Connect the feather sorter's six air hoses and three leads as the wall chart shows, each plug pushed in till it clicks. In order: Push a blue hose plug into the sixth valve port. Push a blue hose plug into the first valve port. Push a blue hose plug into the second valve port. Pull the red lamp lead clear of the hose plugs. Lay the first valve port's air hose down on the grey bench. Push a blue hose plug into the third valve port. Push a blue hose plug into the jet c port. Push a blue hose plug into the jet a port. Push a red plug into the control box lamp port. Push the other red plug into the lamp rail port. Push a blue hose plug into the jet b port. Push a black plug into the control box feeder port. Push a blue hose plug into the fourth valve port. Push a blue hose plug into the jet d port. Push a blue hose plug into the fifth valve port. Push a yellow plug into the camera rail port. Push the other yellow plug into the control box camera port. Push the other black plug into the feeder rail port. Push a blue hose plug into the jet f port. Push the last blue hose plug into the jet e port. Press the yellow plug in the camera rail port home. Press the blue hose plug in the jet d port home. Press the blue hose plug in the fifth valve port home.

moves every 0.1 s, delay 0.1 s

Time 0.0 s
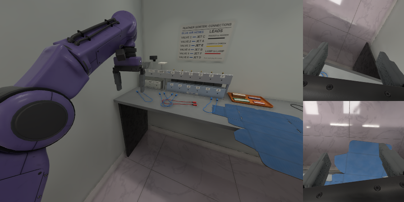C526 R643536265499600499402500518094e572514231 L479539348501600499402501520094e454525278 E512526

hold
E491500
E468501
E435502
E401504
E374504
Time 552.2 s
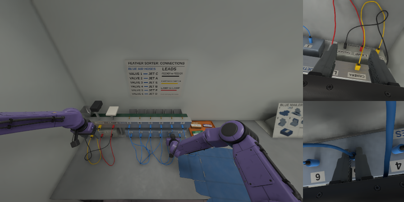C538 R541686365498559581400500498013e582584299 L415635330500598519400500500060e393532255 E500538

R500500501500500500513
hold
hold
R500499500
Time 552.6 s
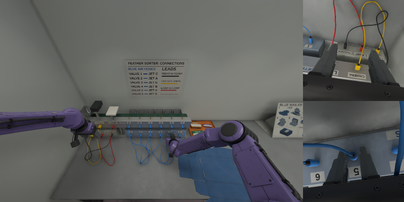C538 R541686366498559581400500498026e581584300 L415635330500598519400500500060e393532255 E500538

R499497496
R498494492e501493500
R499492489
R500490487
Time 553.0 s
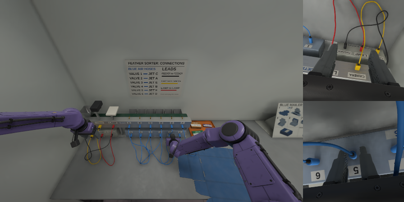C538 R540685365498559581400500498026e582583300 L415635330500598519400500500060e393532255 E500538

R503490485
R507490483
R512492484
R516494485
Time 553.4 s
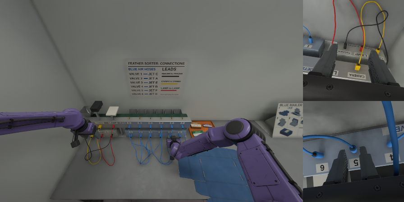C538 R541682359498559581400500498026e585580299 L415636330500598519400500500060e393532255 E500538

R517495486
R517495486499501501500
R515493486
R514491485
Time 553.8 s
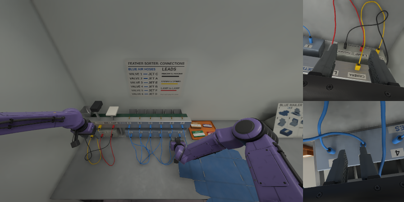C538 R547679354498559580400500498026e591577297 L415636330500598519400500500060e393532255 E500538

R511491486
R508492488
R505494491
R504495493
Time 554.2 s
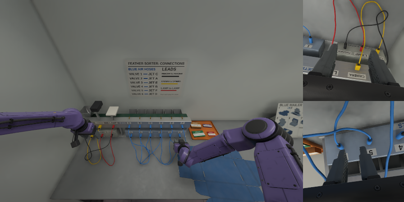C538 R551676349498560580400499499026e596574295 L415636330500598519400500500060e393532255 E500538

hold
hold
hold
R501495496499500499505e500493499 L500500500500500500505
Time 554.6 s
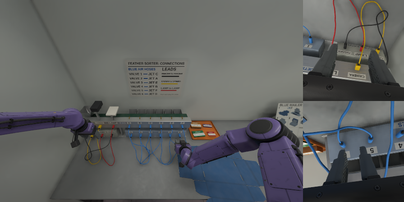C538 R552675347498560580400499499026e598573294 L415636330500598519400500500060e393532255 E500538

R502490492498500499500
R503484487496499500500e512483491
R503479483494499500507e520482485 L500499500500500500505
R503474480491500500500
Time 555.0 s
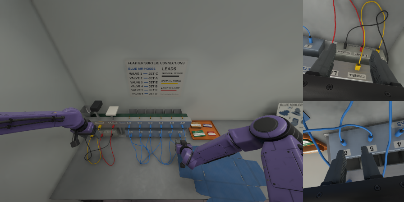C538 R553671345499562579400500498031e599569292 L415635330500598519400500500065e393532255 E500538

R502470480489500499508 L501500499500500500505
R499467483488500500500
R495466487487500500511 L499500500500500500505
R490465489486500500500 L499500500
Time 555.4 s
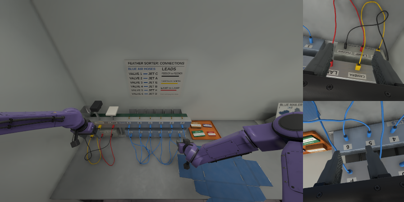C538 R554661338498571570400500498046e605558286 L415635330500598519400500500075e393532255 E500538

R486465490486500499512 L500500500500501500505
R482465490485500499500
R480466491485500499512 L500500500500500500504
R477467491485500500500
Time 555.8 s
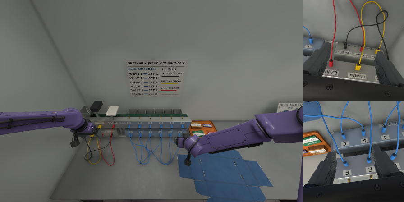C538 R550648334499582557400500497069e600541280 L415635330500598519400500500085e393532255 E500538

R475470490486500500509 L500500500500500500503
R476474490487501500500e482480490
R479478491489501500504
R484483494491500500500
